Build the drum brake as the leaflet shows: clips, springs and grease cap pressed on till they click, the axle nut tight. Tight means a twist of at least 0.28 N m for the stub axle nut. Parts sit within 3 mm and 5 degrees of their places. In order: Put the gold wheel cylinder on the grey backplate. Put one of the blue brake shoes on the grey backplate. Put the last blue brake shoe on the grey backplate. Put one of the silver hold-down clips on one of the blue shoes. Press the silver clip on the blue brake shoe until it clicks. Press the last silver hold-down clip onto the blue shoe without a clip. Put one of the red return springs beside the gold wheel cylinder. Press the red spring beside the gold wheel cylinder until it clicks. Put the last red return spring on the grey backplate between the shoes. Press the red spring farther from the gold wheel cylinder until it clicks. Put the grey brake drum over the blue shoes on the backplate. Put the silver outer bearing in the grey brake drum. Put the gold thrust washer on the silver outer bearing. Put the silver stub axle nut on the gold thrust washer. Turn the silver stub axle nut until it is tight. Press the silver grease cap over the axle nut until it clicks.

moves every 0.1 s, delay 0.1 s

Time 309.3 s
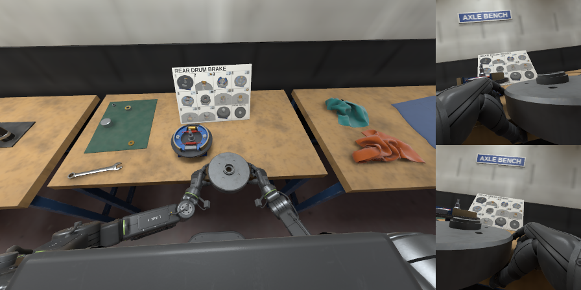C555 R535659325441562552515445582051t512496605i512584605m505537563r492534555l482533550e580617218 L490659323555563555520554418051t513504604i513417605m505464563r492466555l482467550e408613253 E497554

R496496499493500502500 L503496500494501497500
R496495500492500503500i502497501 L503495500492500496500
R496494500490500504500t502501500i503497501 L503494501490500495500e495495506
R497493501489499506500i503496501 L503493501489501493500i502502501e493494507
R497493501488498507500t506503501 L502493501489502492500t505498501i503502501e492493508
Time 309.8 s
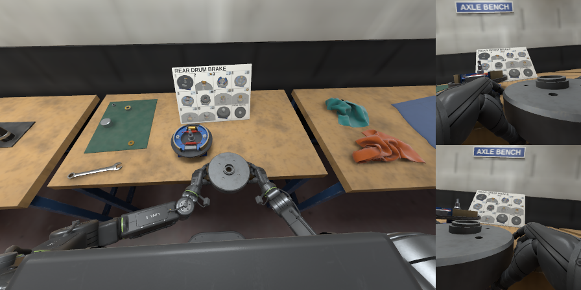C555 R534658324438564545516454587054t508494604i511585605m505537563r492534555l482533550e585616220 L491658323559564549522546414053t509505604i511416605m505464563r492466555l482467550e407612254 E497554

R497493501489498508500t508505502i503496502 L502493501489502492500t508497502
R497494501489498507500t511506502 L502494501490502492500t511496502i503503501
R497495500491499506500t513506503i504495502 L502495500492501493500t513495503i503504502
R497496500493499504500t515507503i503493502 L503496500494501495500t515494503i503505502
Rt517507503i503492502 Lt517493502
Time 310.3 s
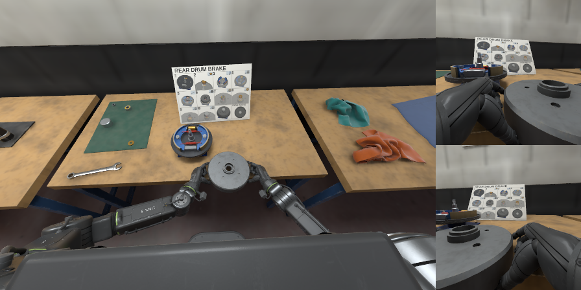C555 R534656325431564535517468593055t505493603i512586605m505537563r492534555l482533550e593612225 L491656323566564539523531408056t504507603i512414605m505464563r492466555l482467550e404610256 E497554

Rt518508502i502491502 Lt511492503i501509502l501500499
Rt519508502i502490502 Lt508485503i500517503m500500498r499500498l501500498
R496497499t520508502i502489502 Lt508477503i501525503m500500497
Rt520508502i502489502 L503497499t509479503i502523503r500500497l500500498
Rt520508501i502488502 Lt510483502i503520502m500500497l500500498
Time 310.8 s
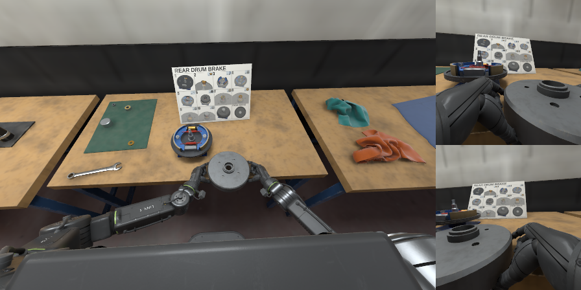C555 R534656325430564532517471594054t508494604i513586604m505537563r492534555l482533550e595612227 L491656323568564537524529407049t503502604i510417605m505463561r491466554l482467549e404609256 E497554

Rt520509501 Lt509492502i503512502r500500498
Rt519510501i501487502 Lt509498502i503506502m500500497r500500498l500500498
Lr500499498
Rt517510501i501487502 Lt510496502l500499499
R495496499498500501500t517510501i502487503 L504497500499501499500
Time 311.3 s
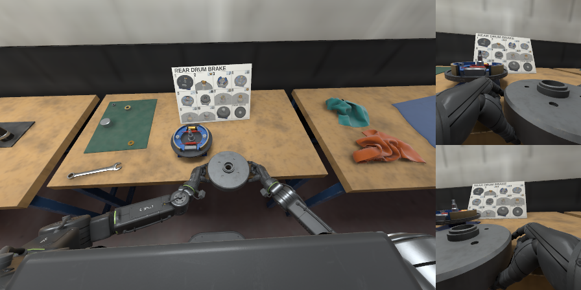C555 R534656324430564532517471594053t511495604i513584604m505537563r492534555l482533550e595611227 L491656323568564537524528407049t502502604i509417605m505463556r492466550l482467546e403609256 E497554

R496496500497500502500t517510501i502487503 L504497500498501498500m500500501r500500501
R495495500495500504500 L504497500496501496500l501500501
R495495500493499506500t516510501i502486502 L504497500494501494500
R495495501491499507500 L504497500492501492500m500500501r500500501
R496496501489499508500t516511501i502486502 L504496500491501491500
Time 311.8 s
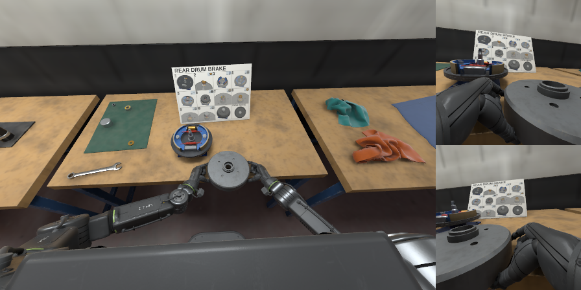C555 R534656325427562529518476595052t511496604i512584605m505537563r492534555l482533550e596611228 L491656324570563534524523406048t502501604i509417605m505463557r492466551l482466546e403609257 E497554

R496496501488500508500 L504497500490501491500
R496496501487500508500t515510502i502486503 L504497500489501491500
R495496500487500507500 L504497500489500491500
R495496500488500506500i502485503 L504497500489500492500
R495496500489500505500i502485502 L504497500490500494500
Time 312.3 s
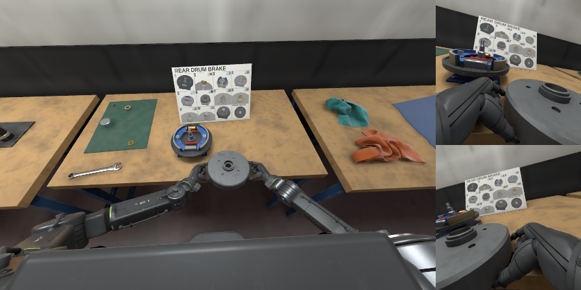C555 R534655325421558520519491598051t510497605i513584605m505537563r492534555l482533550e602607234 L491655324577558526526508404048t501500604i510416605m505463558r492466552l482466547e401607257 E497554

R495496500490500504500 L504497500491500495500
L504498500493501497500
R494497499495500502500i502485502
Ri501484502
Rt515508501
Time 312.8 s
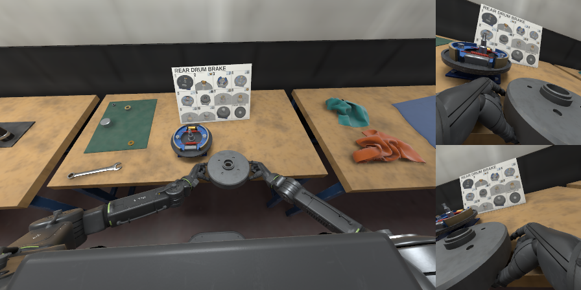C555 R534655325419557516520501598050t511497605i513584605m505537563r492534555l482533550e605604238 L491655324580557521526499404048t501500604i511416605m505463558r492466552l482466547e400605259 E497554

hold
Rl501500501
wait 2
R495498500496500500500t515507500l500501500 L505498499496500499500
R495498500493500500500i502483502 L505497499493500499500
R495498500491499500500 L505497499490501499500e498488519
R494498500489499500500t515506501 L505497499488501499500
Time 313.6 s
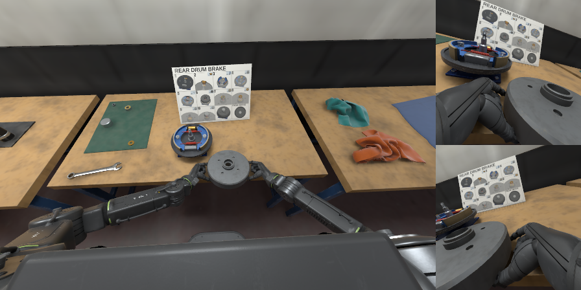C555 R534655325419558514520504598049t511498604i513583605m505537563r492534555l483533550e606604239 L491655324580557519527495404047t501500604i511416605m505463558r492466552l482466547e400605260 E497554

R494498499489498500500t513505500 L505497499487502499500
R494498499490498499500i502492501e508489521 L505496499486502500500
R494499499491498499500t511503500i502497500 L505496499487503500500
R494499499491498499500t511501501i502499500l499499500 L505496499488503500500
R494499499492497500500t510500501i502501500 L505497498490504500500t512498502i502511502
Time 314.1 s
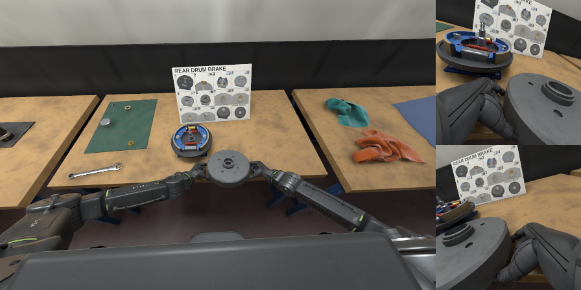C555 R534655325420560504517516597041t513501605i513572607m505537563r492534555l483533550e609600245 L491655324580560508525480405045t501497604i511416605m505463558r492466552l482466547e399599267 E497554

Rt511499500i502503500 L505498498492504499500t511497502i501512502m500500499r500500499
R494499499496498501500t511499500i501504500 Lt511496502i501514503l500500499
Rt511498500i501505500 L505500498t511495502i501515503m500500498r500499498
Rt510497500i500506500 Lt511495501i501517502l500500498
Rt510497499i500507499 Lt510493501i500518502m500499498
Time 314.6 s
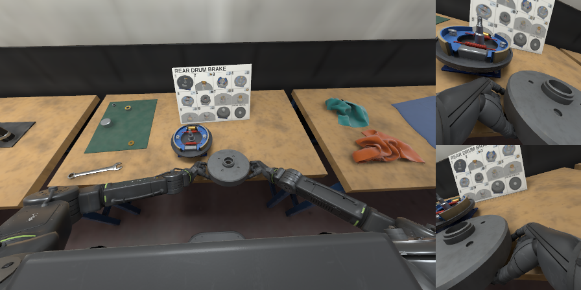C555 R534655325420560500515521597044t513499605i514575606m505537563r492534555l482532550e611597250 L491654324580560502523474406042t502494605i513416605m505463556r492465550l482466546e398596272 E497554

Rt510497499i500508499 Lt510493501i500519502r499499499l500499499
Ri500509498 Lt509492501i500520502m500499498r499499498l500499499
Ri499509498 Lt509498501i500514502
Rt509498499i499508498 Lt509503501i500511502m500500498l500500499
Rt508498499i499508498 Lt509506501i500508501m500500499
Ri499508498 Lt509506501i500506501m500500501
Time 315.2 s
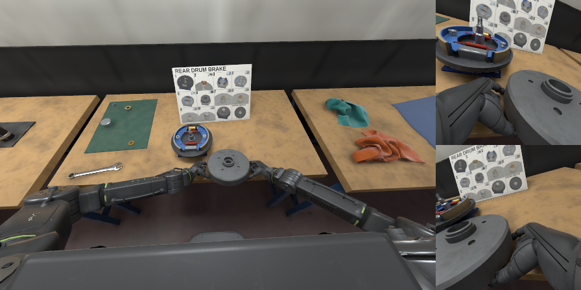C555 R533655325420560499515521597050t515496604i514581606m505537563r492534555l482532550e611597250 L491654324580560502523474406041t504493605i513417605m505462553r491464548l482465543e398596272 E497554

Rt507499500i499508498 Lt509506500i500505501m500501503r500501502l500500501
Rt506499500i498508498 Lt509506500i500504501m500501503l501501502
R496499500499499500500 L505499498499501500500t509506500i500504501m500501503r500501503l501501503
R496498500500499500500i498507498 L505498499500501500500i500504501m500500503r500501503l501501503
R496496500502499500500t506500500 L505496499502501500500t508504500i500504501m500500503r500501503
R497495500504500500500 L505494499504501500500i500503501l500500502
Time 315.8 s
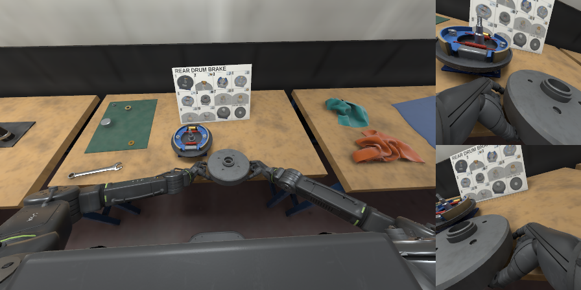C555 R533655325420560499515521597053t514495604i512585605m505537563r492534555l482532550e611597251 L492654324580560502523474406047t504499604i512416605m505463557r491466551l482467546e398596272 E497554

R497494500507500501500t506500500i500501499 L504493499506501499500m500500502
R497493500509500502500i502499500 L504493498509501498500t508503501r500500501
R497493499510501503500i504497501 L503493497510501497500l500500501
R496492498512501505500i505495502 L502492497512500496500m500500501r500500501
R496493497512501506500t507500500i506492503 L502492497512500495500t506496501i504510503
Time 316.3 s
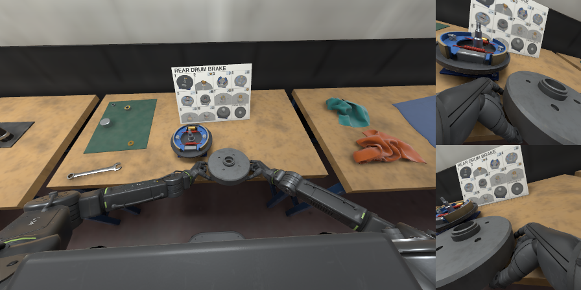C555 R533654324419559504515513598056t513495604i508591602m505537563r492534555l482532550e610598246 L492653323580559507522481404052t507503605i509413604m505463560r491466554l482467548e398598267 E497554

R496493498511500507500t507501500i506491504 L502493497512500494500t506490501i504515503m500500498r500500498l500500498
R496494499509500506500i507490504 L502495498509501494500t506484501i504520503
Ri507489504 L503496498506501496500t505486502m500500497
Rt506502501i508488504 L503496499t505494501i504511502m500500497r500500498l501499498
Rt506503501i509487504 Lt505501501i503506502r500500498
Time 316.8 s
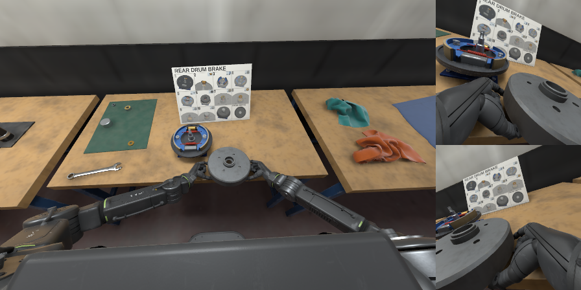C555 R533653325415552512515503599056t513494604i509588603m505537563r492534555l482532550e608601241 L492652323584553514521492403040t507494605i509420605m505463558r491466552l482467547e398603260 E497554

Ri509486504 Lt505503500i503504501m500500497r500500498l500499498
Rt506505501 Lt506504500i504503501m500500499r500499499
Rt506506502i510486504 L504495498t506504500i504503501m500500501r500499500l500501500
Ri510485504 Lt506504500i503502501m500500502r500500501l501501501
Rt505507502i509485504 Lt506504500i503501501m500500503r500500502l501501502
Ri509485503 Lr500500502l500500502
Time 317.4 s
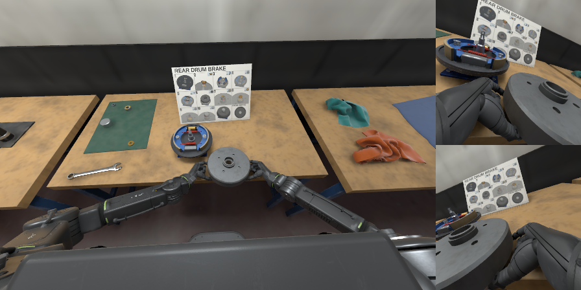C555 R533653325415552513516502599055t513494604i511585605m505537563r492534555l482532550e608601241 L492652323584552515522492403045t506498605i509418605m505463556r492465550l482466545e399604259 E497554

Rt505506501i508485503 Lt507503500m500500502r500500502l500500502
Lm500500502r500500502
R495494498 L504494499i504503501l500500501e501498506
R495488498504499500500t504504500 L504488499503501500500l500500501e499497506
R495480498506499501500 L504480499505501500500m500500501e497495506
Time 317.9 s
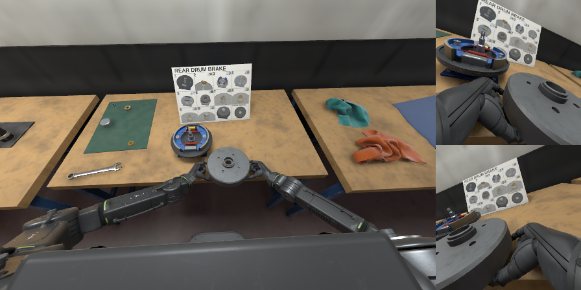C555 R533653325415552513516502599050t514497605i512582606m505537563r492534555l482532550e608601241 L492652323584552515522492403049t506501604i509415604m505463560r492466553l482467548e398604259 E497554

R495472498507498501500t503503500 L504472499506501500500t507502501r500500501
R494466499507498501500i508488502 L504467499506501499500
R492463501507498501500t503502501 L502464501506501500500
R489462504507498501500t503501500 L499463504506500500500
R485464508506497500500i507490501 L494464507505500500500
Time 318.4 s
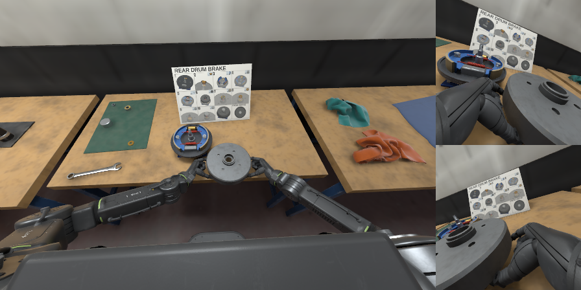C555 R533644325415550516516496599048t513498605i513580606m505537563r492534555l482532550e609600238 L491644324584552518522498402051t504503604i509416604m505463561r492466554l482467549e396601260 E497554

R480466512504496500500i507491501 L489467510504499499500t509499501
R476470515t503501501 L485470513502499499500i503504502
R472473517502496501500t503501501i506494501 L482473515e487479509
R471475519502496501500 L480476516501499499500e487478509
R470477519502496500500i506495501 L479477516501498500500t510498502i504506502r500500499
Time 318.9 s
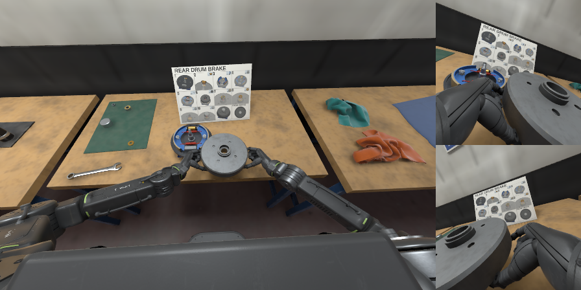C555 R527634331415550516514493599049t512496604i514579606m505537563r492534555l482532550e608601243 L486633328583551521524502403051t503503604i509415604m505463561r492466554l482467549e391594261 E497554

R470478520502496500500 L479478517501498500500t510495502i504509502m500500498r500500498l501500499
R469480520502496500500i506496501 L478479517501498500500t509494502i504510502m500500497l500500498
R469482521502496500500 L478482518t509491502i503511502r500500498
R468484521502496500500i506496502e482503537 L477484519501499499500t509494502i503509502m500500497r500500498l500500498
R468486522502496500500i506496502e480503537 L477487519501498499500t509496502i503506502r500500498
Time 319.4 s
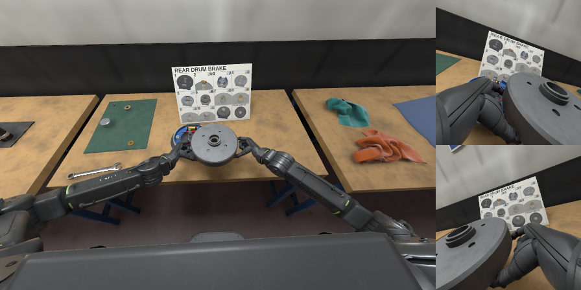C555 R517627340414550513511493599049t512497605i514580605m505537563r492534555l482532550e603604255 L476626336582551525527502404048t503501604i509417605m505463558r492466552l482467547e386586262 E497554

R467488522502496500500t504501500i506496502e478503535 L476490519501498500500t509498501i503505502r500499498l500499499
R467491521502496500500 L476492519501498500500t510499501i504504502r500499500
R467492521502496500500i505494501 L476493519t510500501m500500501r500500501l501500501
R468493521502496501500t504500500 L476494519501498500500m500500502r500501502
R468494522 L476495519t509500501i504505501m500500503l500501502
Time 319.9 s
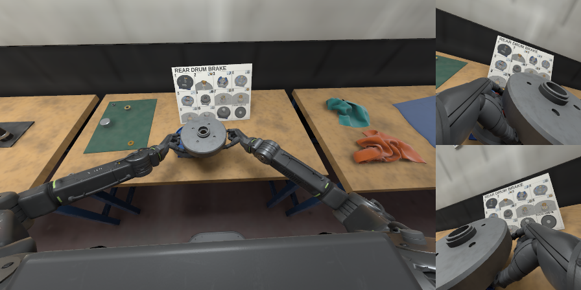C555 R506626349414550509507493600050t512497604i513583606m505537563r492534555l482532550e595606267 L465624344582551527531502405050t503502604i509415604m505463556r492465551l482466546e383582261 E497554

R468494522502496500500 L477495519501498500500t509499501r500500501
R468494522 L477495519i504505502l500500501
R470493520502497500500i506497501 L478495517501498500500
R473493517502497500500 L481494516t509500502i503504502
R477493514i507497502 L485494513501499500500t509500501m500500501r500500501
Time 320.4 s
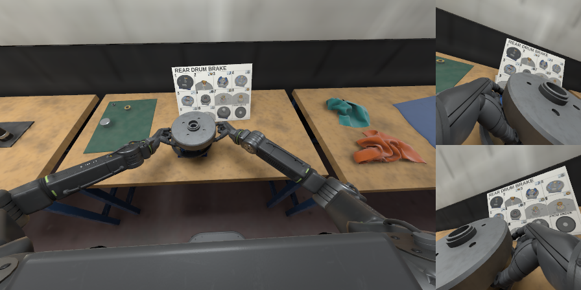C555 R495626359414550506503493600050t511497604i512581605m505537563r492534555l482532550e585605279 L454625352581550530534502406050t503502604i509415604m505463559r492466552l482467548e382580261 E497554

R481493510502497501500 L489494510
R487493506 L495494506t509495502i504509502
L500494502t509490502i504514502m500500498r500500498l500500499
Ri507495501 Lt509492502i504511502l500500498
R496493497502499500500i507494501 Lt509495502i504507502m500500497r500500498
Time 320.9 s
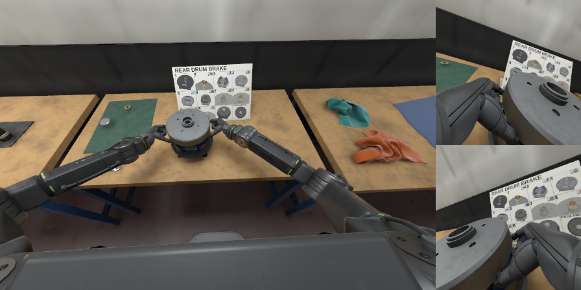C555 R489626364413550504501493600050t511497604i512584606m505537563r492534555l482532550e580604284 L448625357580550531535502406048t504501604i509417605m505463560r492466553l482467548e382578262 E497554

Lt508499501i503504501r500500498l500499498
Li503503501l500500499
Lt509500501r499500500l501500500
Rt504501501i507497501 Li503502501m500500501r500500502l501500502
Lt509501501m500500502l500500502
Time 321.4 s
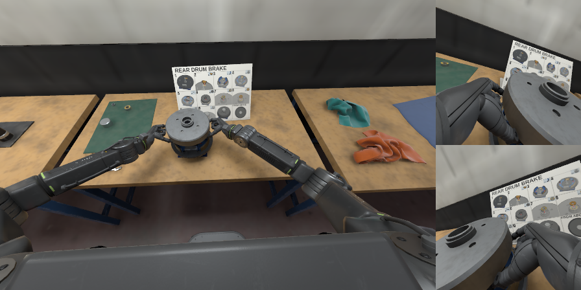C555 R488626364414550505501493600050t511497604i513582605m505537563r492534555l482532550e579604285 L448625357580550531535502406049t503501604i509417604m505463557r491466551l482466546e382578262 E497554

Lm500500503r500500502
Lt509501501l500501501
Li503502501m500500502r500500502l500501501
L505494498500500500500
R498493497501499501500 L506495499499500500500l500500501
R498494497500499500500 L506496499
R499496498t505501500i507497502 L506497499498501499500
R498498498499499499500 L506499499498501499500m500500501
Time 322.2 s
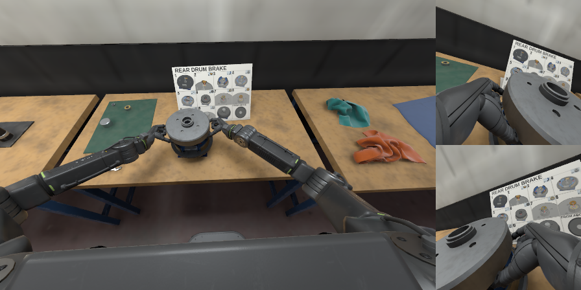C555 R489626364414550504501494600050t511497605i513582605m505537563r492534555l482532550e579603285 L448625357580551531536501407050t503502604i509416604m505463561r492466554l482467549e382578262 E497554

R498499498499499498500t505500500 L506500500497501500500
R498500497500499497500 L506503499498501502500
R497501497501499496500i507495501 L506503499498501504500
R496502497502499495500 L506504499498501506500
R496502496502499494500i507495501 L506502499498500507500
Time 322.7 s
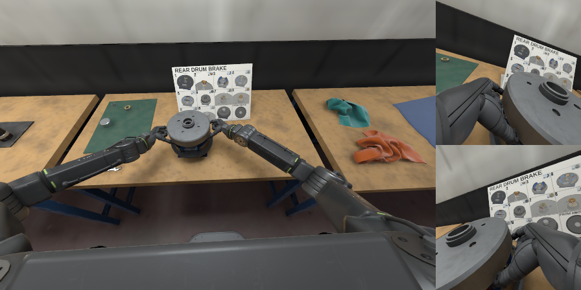C555 R489629365416554503501497600050t511497604i513583605m505537563r492534555l482532550e579603285 L448628357580553529536497407050t503502604i509416604m505464561r492466554l482467549e383577264 E497554

R496501496502499493500 L507502499498500507500e504489516
R496500496502499493500 L507502499499501508500
R496500497502499493500 L507501499499501508500
R495499497502499493500 L507500499498501508500
R495498497502499492500i507494502 L507499499498501508500
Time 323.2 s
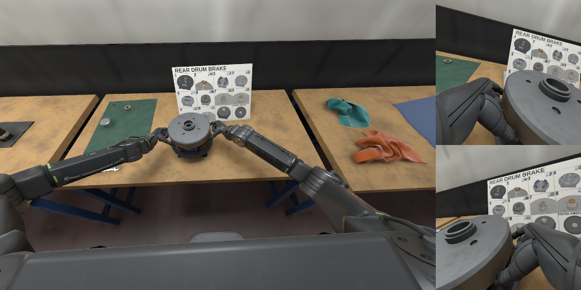C555 R489633365421562503501497600050t511497604i513583605m505537563r492534555l482532550e577604286 L448632357574561527536498407050t503502604i509416604m505464561r492466554l482467549e383574268 E497554

R495497496502499492500 L507499499498501507500
R495497496502499493500 L508498499498501507500
R494496496502499493500 L508497499498501508500
R494495496502498494500e494495508 L508496499499501507500
R494494496502498495500e495495508 L508495499499501506500
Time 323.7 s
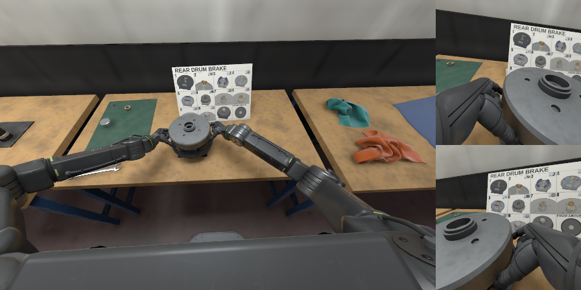C555 R489635365429570503501497600051t510497604i513584605m505537563r492534555l482532550e576603287 L449634357567570525537498407051t502502604i509415604m505464561r492466554l482467549e384571272 E497554

R494494496502498497500i507493502e496496507
Ri507492502
hold
R494492496502498500500
Ri507492502
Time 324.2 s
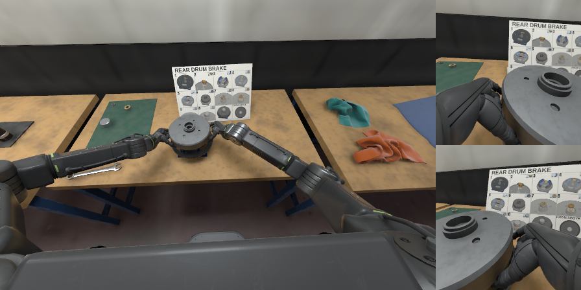C555 R489635365433574503501497600051t510497604i512583605m505537563r492534555l482532550e575602288 L449635357563574524537498407051t502502603i509415604m505464561r492466554l482467549e385569273 E497554

hold
hold
R495494495i507492502 L508494500
R495495495t506501501 L508495500501501501500
R495497495 L508497499
R494499496i507491502 L507498499
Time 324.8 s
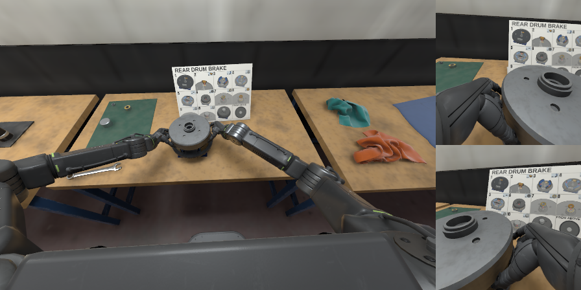C555 R489635365433574503501496600051t510496604i512583605m505537563r492534555l482532550e575602288 L449635357563574524537498407051t502503603i509415604m505464561r492466554l482467549e385569274 E497554

R494500496 L507499499
R494500495502498502500 L507500499
R494500495 L507501499
R494500496t506503500 L507500499
R494499496i508491502 L508499499
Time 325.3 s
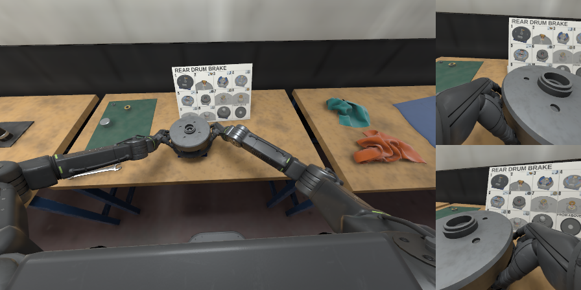C555 R489638364433574503501496600051t509496604i512583605m505537563r492534555l482532550e575603287 L449638357563574524537498407051t502503603i509415604m505464561r492466554l482467549e386571274 E497554

R494498496 L508499499
R494498496t506502501 L508499499
R494498496 L508498500
R494498496 L508498500
R494498496i508491503 L508498500
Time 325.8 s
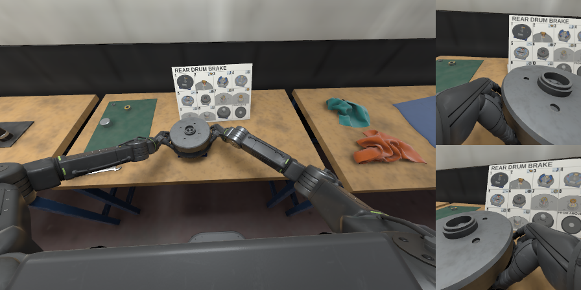C555 R489640365433574503501496600051t509496604i512583605m505537563r492534555l482532550e574604287 L449640357563574524537498407051t502503603i509415604m505464561r492466554l482467549e386572274 E497554

R494498495 L508498499
R494497495 L508498499
R494497496 L508498499
Ri509489502
Rt506503501i509488502
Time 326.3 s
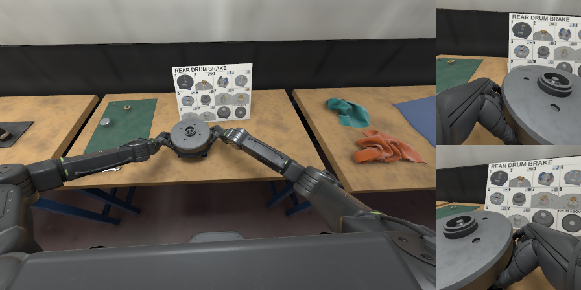C555 R489642365432574504501496600051t509497604i512584605m505537563r492534555l482532550e574604287 L449641357563574524537498407051t502503603i509414604m505464561r492466554l482467549e387574274 E497554

hold
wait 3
R493493495502498498500 L508494500500502503500
R493493496501499495500 L508494500499502506500
R494493496501499491500 L508494500497501508500e507487517
R494493496501499490500 L507494500496501510500e508484519
